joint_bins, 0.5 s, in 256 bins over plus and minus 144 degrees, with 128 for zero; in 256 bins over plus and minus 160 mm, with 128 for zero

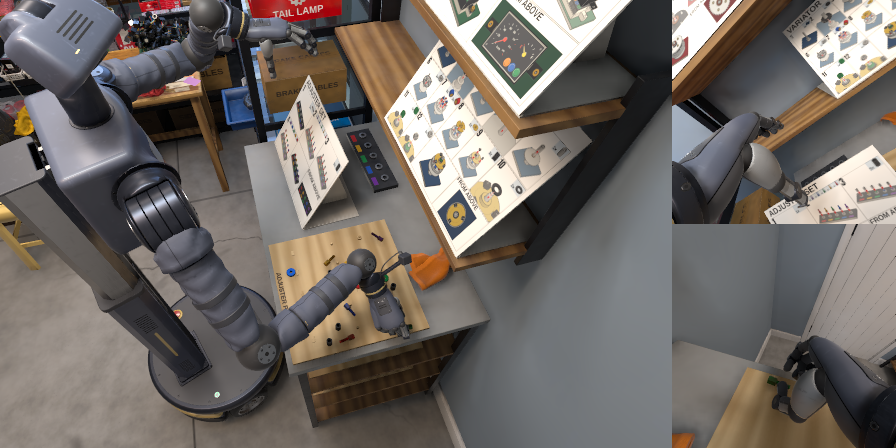R joints 3 39 -11 94 -5 -92 133, 460 -523 45, 41 -18 -89, -41 -91 0, 8, tips 17 30 106, 18 63 107, 6 43 74, -10 40 66, -21 39 60. L joints 73 25 -41 125 42 -100 47, 511 45 491, 38 -15 -91, -85 34 -41, 96, tips 15 12 123, 21 -106 124, 4 -106 125, -13 -107 122, -28 -104 102. Torso joints 789. Base. Camera 74 -769 1082, 33 48 -81, 82 -57 -1

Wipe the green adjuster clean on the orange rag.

128 128 128 127 128 129 128 23 128 128 128 128 128 128 128 128 128 128 128 128 128 128 128 128 128 128 128 128 128 128 255 128 128 128 128 128 128 128 128 128 128 128 128 128 128 128 128 128 128 128
